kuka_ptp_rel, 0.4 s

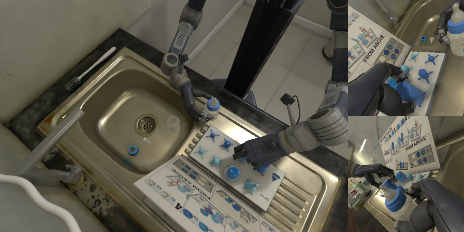R joints 36 18 -60 81 90 -52 1, 443 81 210, -36 90 -26, 93 37 0, 48, tips 16 14 125, 21 77 126, 5 77 125, -12 78 121, -27 73 109. L joints 63 40 -58 97 56 -81 -26, 501 260 220, 2 -4 -100, -82 57 -4, 36, tips 15 -22 124, 23 -72 125, 6 -72 125, -10 -43 56, -22 -42 51. Torso joints 637. Base. Camera 748 197 835, -28 -30 -91, -66 75 -4

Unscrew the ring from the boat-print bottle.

R: GRIP(33.8)
R: SET_thumb({thumb_x -0.2, thumb_y -0.1, thumb_z -0.9})
L: GRIP(50.5)
L: SET_thumb({thumb_x -0.2, thumb_y 11.4, thumb_z 0.2})
L: SET_index({index_x 0.1, index_y -9.8, index_z 0.1})
L: SET_middle({middle_x 0.0, middle_y -9.8, middle_z 0.0})
L: SET_ring({ring_x 0.1, ring_y 1.2, ring_z 2.4})
L: SET_little({little_x -0.4, little_y 1.0, little_z 0.8})
